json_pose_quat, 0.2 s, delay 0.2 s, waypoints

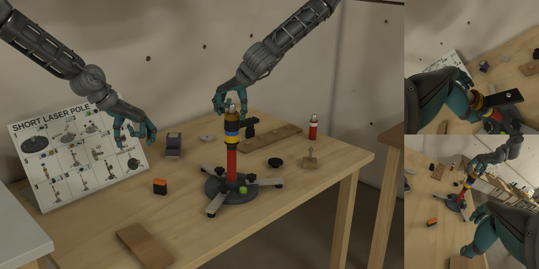R 104 -249 264, 0 -1 -100, 48 88 0, 66, tips 15 6 124, 24 87 125, 7 87 125, -10 41 66. L 166 72 282, 0 1 -100, 97 23 0, 64, tips 15 -7 125, 24 -87 125, 7 -86 125, -10 -40 66. Base. Camera 1100 -794 805, -71 56 -42, 63 77 -2
{"right": {"position": [0.104, -0.249, 0.264], "rotation": [0.001, 0.246, 0.969, -0.002], "gripper": 0.066, "thumb": [0.015, 0.006, 0.124], "index": [0.024, 0.087, 0.125], "middle": [0.007, 0.087, 0.125], "ring": [-0.010, 0.041, 0.066]}, "left": {"position": [0.166, 0.072, 0.282], "rotation": [0.003, -0.622, -0.783, -0.002], "gripper": 0.064, "thumb": [0.015, -0.007, 0.125], "index": [0.024, -0.087, 0.125], "middle": [0.007, -0.086, 0.125], "ring": [-0.010, -0.040, 0.066]}, "base": [0.000, 0.000, 0.000]}

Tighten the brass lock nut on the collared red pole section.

{"right": {"rotation": [-0.002, 0.247, 0.969, 0.001], "gripper": 0.068, "index": [0.024, 0.088, 0.125], "middle": [0.007, 0.088, 0.125]}, "left": {"position": [0.166, 0.072, 0.281], "rotation": [0.002, -0.314, -0.950, 0.000], "gripper": 0.065, "thumb": [0.016, -0.007, 0.124], "middle": [0.007, -0.087, 0.125], "ring": [-0.010, -0.041, 0.066]}}
